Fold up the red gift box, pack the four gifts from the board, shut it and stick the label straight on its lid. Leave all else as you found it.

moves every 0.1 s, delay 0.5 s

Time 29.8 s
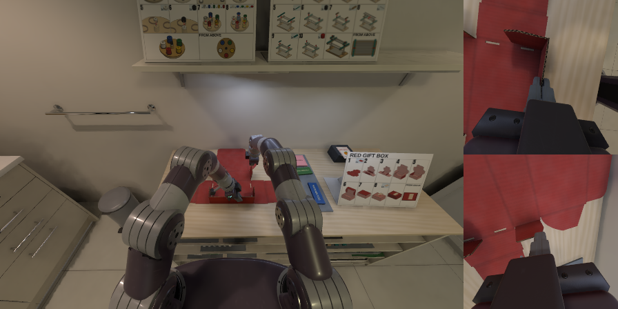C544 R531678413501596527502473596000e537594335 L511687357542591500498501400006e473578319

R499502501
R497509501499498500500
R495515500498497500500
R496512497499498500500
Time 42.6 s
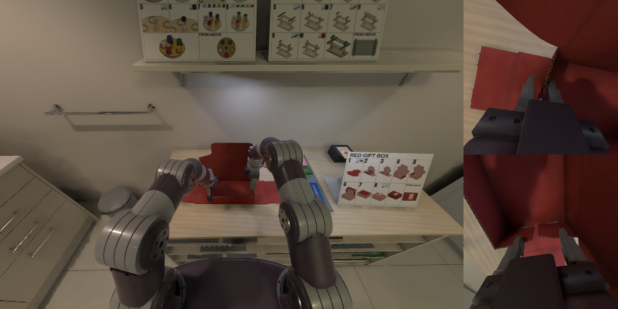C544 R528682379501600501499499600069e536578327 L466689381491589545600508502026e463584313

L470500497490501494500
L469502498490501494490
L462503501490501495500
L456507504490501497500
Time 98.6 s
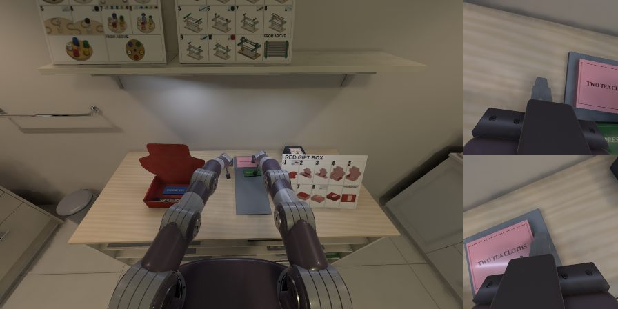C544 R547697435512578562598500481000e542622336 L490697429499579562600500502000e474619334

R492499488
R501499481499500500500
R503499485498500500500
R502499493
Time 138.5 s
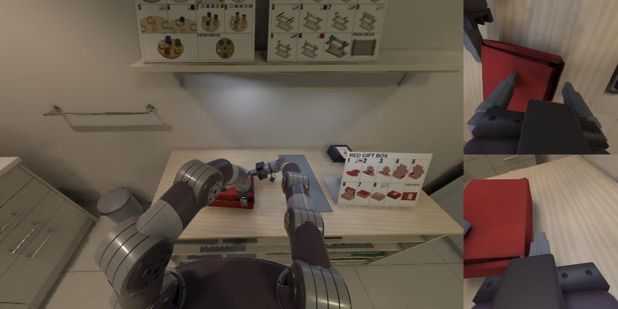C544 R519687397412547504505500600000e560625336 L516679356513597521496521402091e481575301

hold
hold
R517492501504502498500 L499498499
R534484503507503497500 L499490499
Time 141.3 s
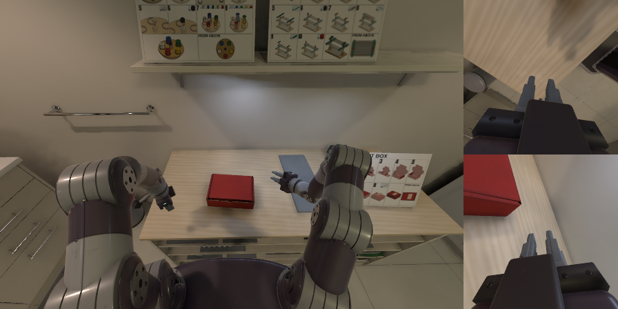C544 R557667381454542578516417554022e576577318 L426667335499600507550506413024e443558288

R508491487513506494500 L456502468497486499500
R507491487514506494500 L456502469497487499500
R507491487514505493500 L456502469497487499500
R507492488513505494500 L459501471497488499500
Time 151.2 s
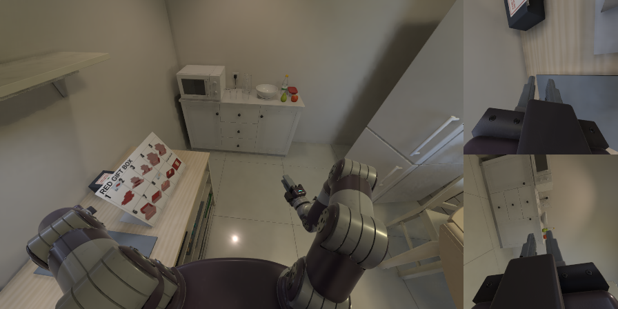C544 R566655368479507598498400507022e579582312 L338665325441570539559571462024e421582275

L496506509525506536503e476517509
L503505512528510537500
Re501501502 L505509518531516538495e476535503
L515515510531518536500
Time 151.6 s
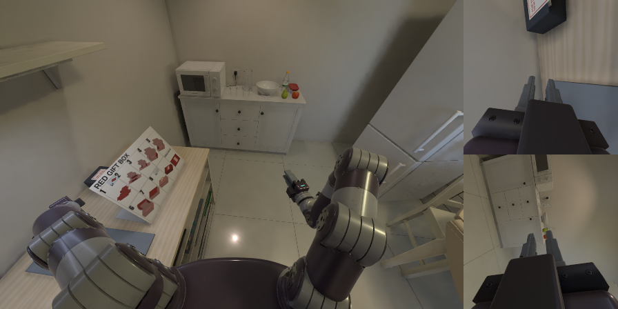C544 R566646368479507598498400507022e579574312 L329654331434560545550580467024e420585275

Re502500503 L525514510533522536500e481529495
Re503501505 L532519505532518536500e482520497
L536516502533513537500
Re503501505 L541519505534514538500e506484508
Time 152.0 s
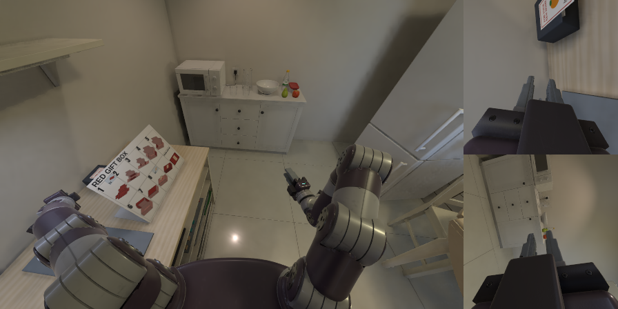C544 R566643368479507598498400507022e578570311 L323649338435553554543585469025e417589277

Re504500507 L538519505536512539500e494488506
Re506500510 L539519509538516540500e481496505
Re506501510 L545526517541523539500e466518506
Re505501509 L540530523543524540500e457527513
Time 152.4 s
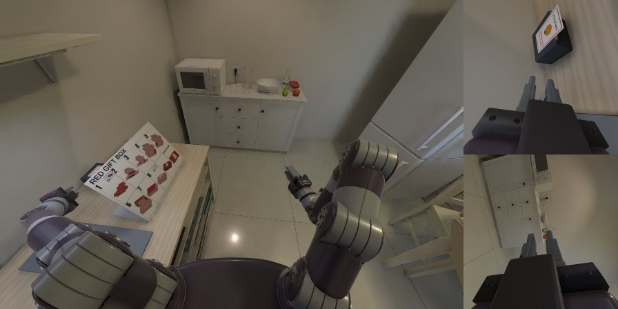C544 R566639368479507598498400507022e579567311 L325648345456548576538587468022e412599275

Re505500509 L528533530545523541500e446534522
Re505500509 L520538546546525541500e436545533
Re505500509 L516543560546527541500e436541543
Re505500509 L516544563e387513563
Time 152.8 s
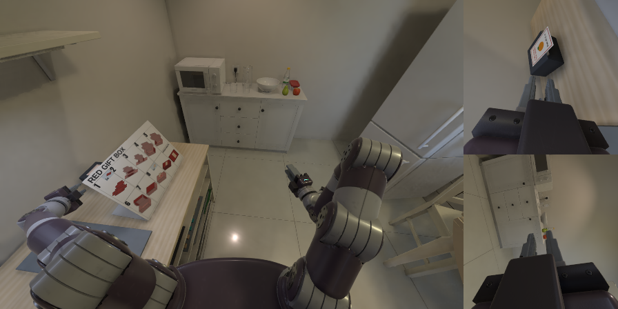C544 R566637368479507598498400507022e578565310 L332648349468546583538586466022e411601275

Re505500509 L517542541e408504550
Re505500509 L516526507e437483530
Re505500509 Le448470521
Re505500509 Le449468521
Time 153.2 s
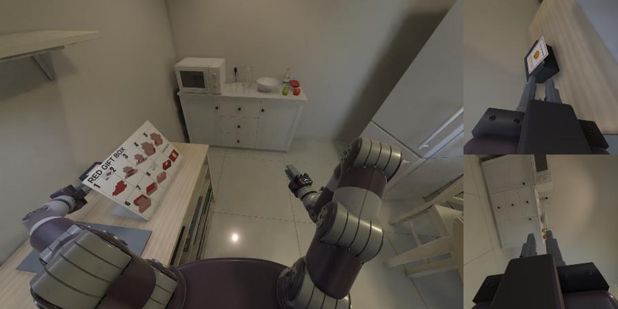C544 R566637368479507598498400506022e578565310 L334649353475545585538586465022e411601276

Re505500509 Le448469522
Re504500509 Le448469522
L500499500500500500500
hold
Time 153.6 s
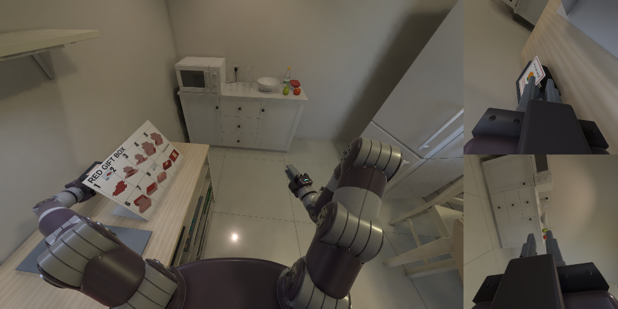C544 R566637368479507598498400507022e579565309 L336657368498542591535585462022e396613285

hold
hold
L501499499
R501498499 L501498499
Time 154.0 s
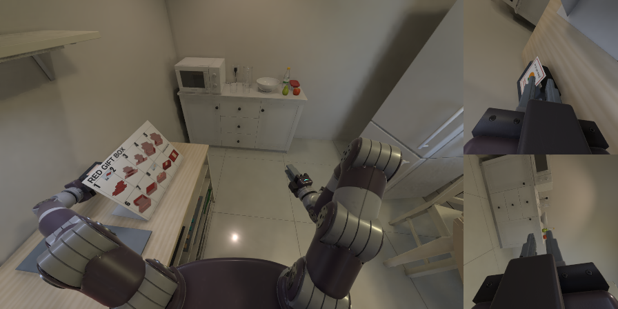C544 R566637368479507598498400507022e578565310 L336656369497541591535586462022e396613286

R501493499e500494500 L501493499e500494500
R501486499e501487501 L501485499e500486500
R501479499e500480500 L500477499e500479500
R501474499e498475497 L501473499e500476500
R501474499e498475497 L501473499e500475500
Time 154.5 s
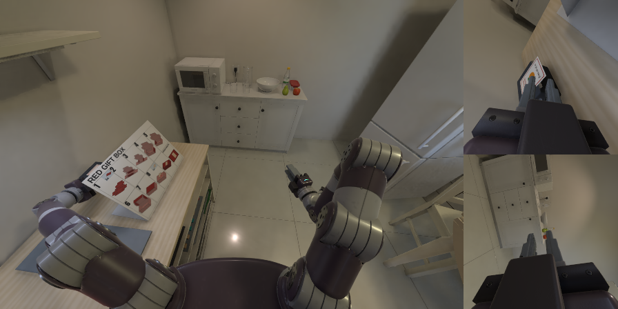C544 R566637368479507598498400507022e578565310 L336656369497541591535586462022e396612286

R501477499e499478499 L501477499e500478500
R501480499e500480501 L501479499e500480500
R501480499e501481501 L501480499e500481500
R501484499e502485504 L500483499e499484500
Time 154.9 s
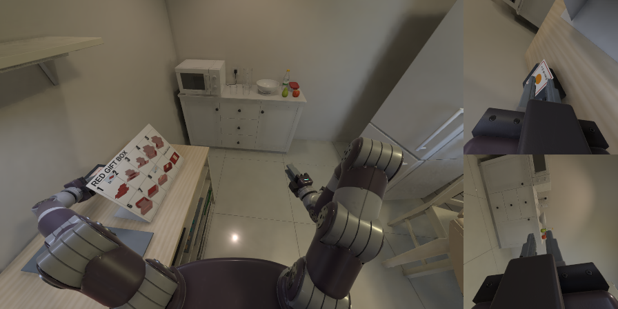C544 R566636368479507598498400507022e578565309 L336655369497541591535586462022e396613286

R501491499e502492504 L500490499e499491500
hold
hold
hold
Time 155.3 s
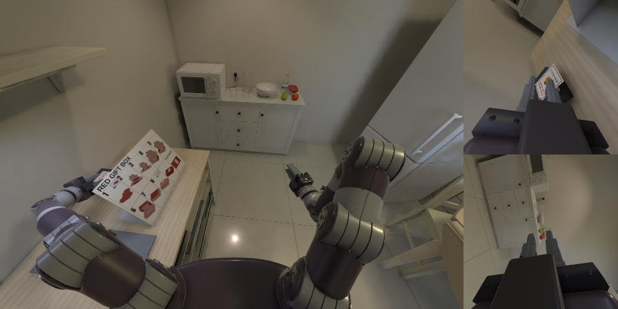C544 R566636368479507598498400507022e578564309 L336655369497541591535586462022e396612286

hold
hold
L501500498499500500500
L499506496497498499500
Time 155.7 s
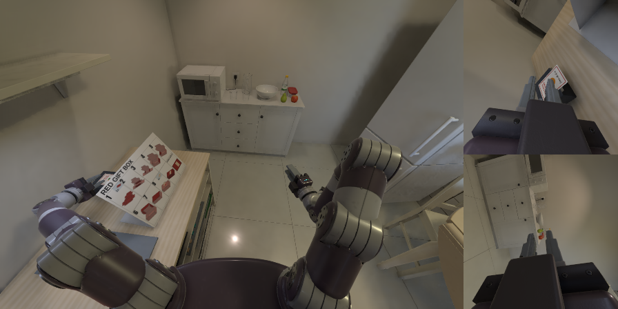C544 R566637368479507598498400507022e578565310 L336656369497541591535586462022e396613286

L495514491493496498500
L491523485488494498500
L487530478483491498500
L484534471480488498500
L480535464478485500500
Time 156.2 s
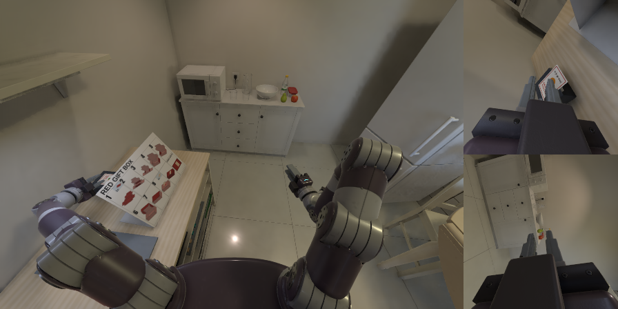C544 R566637368479507598498400507022e578565310 L336656368497542591535585462022e396612286

L475534457477483503500
L471529452476483506500
L468520450478483510500
L466510452481484514500
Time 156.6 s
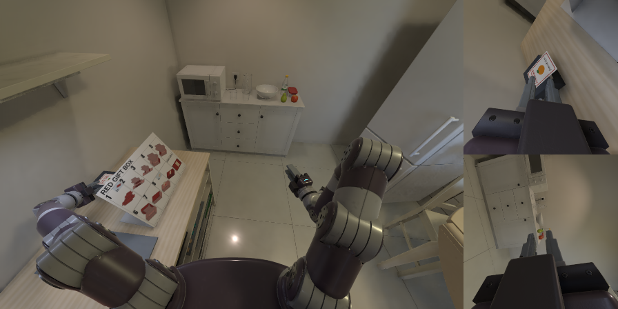C544 R566637368479507598498400507022e578565310 L332666363491557582542577452022e395611286

L466499458484486518500
L468489468489490521500
Re500500500 L473482481494496521500e499486500
Re499500500 L480477494499502520500e497485500
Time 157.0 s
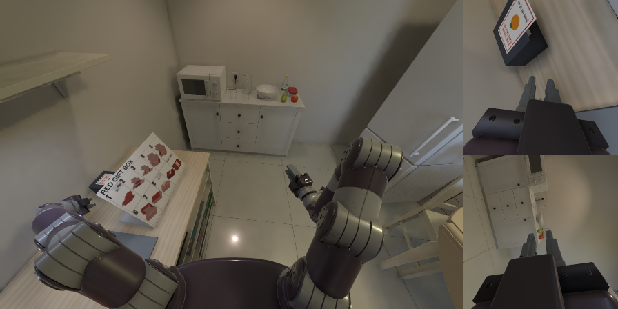C544 R566637368479507598498400507022e578565310 L321681345473579555552560440022e393607286

Re500500499 L489476507504507517500e498485499
Re500501499 L500478516508512513500e498487498
Re500501499 L513482525510517508500e499488498
Re499500499 L526487530511519503500e499488498
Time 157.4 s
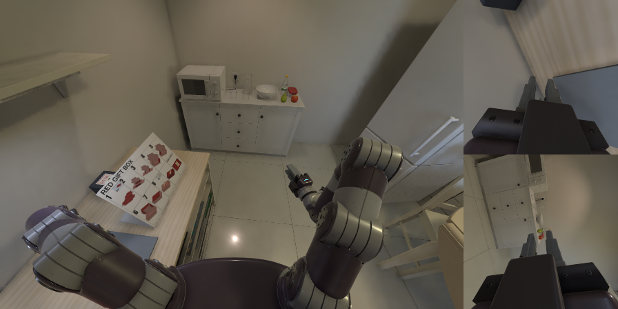C544 R566637368479507598498400507022e578565310 L306683328445578530550559437022e392602285

Re499500499 L536492530511520497500e499489498
Re499500499 L541496526510520493500e499490498
L545499521508519490500e499492498
L545500515506518489500
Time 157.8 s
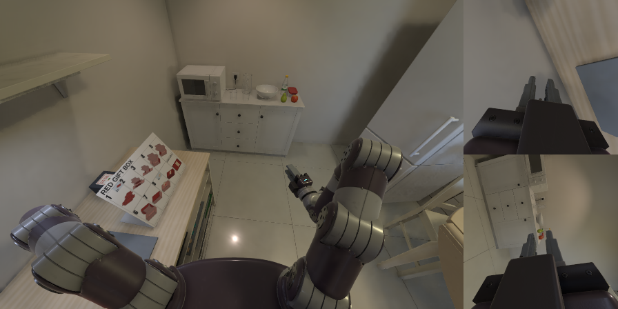C544 R566637368479507598498400507022e578565309 L301675329431563536531570436022e391596285

L541501510505516489500
L534502506503512490500
L525501502502509492500
L516500500501506495500
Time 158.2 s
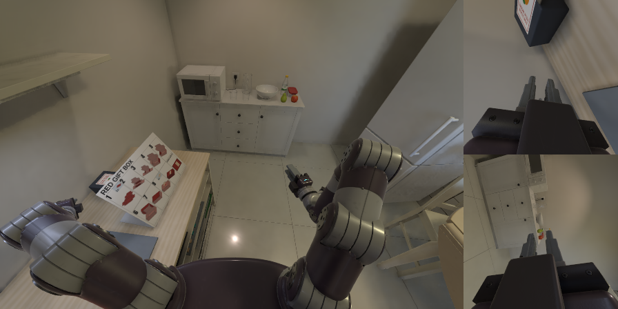C544 R566637368479507598498400507022e578565309 L315670343447554565513581443022e391591285

hold
L501498500
hold
hold
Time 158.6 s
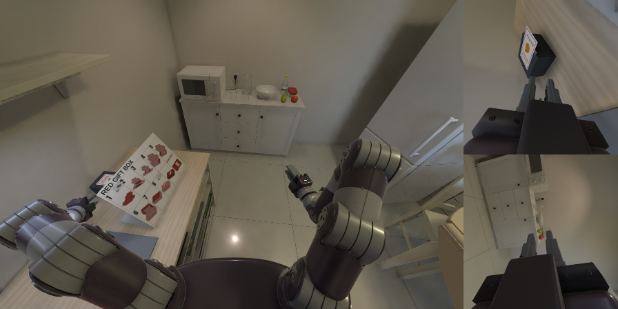C544 R566638368479507598498400507022e578565309 L332672349471556578513583446022e391588284

hold
hold
hold
L501498498
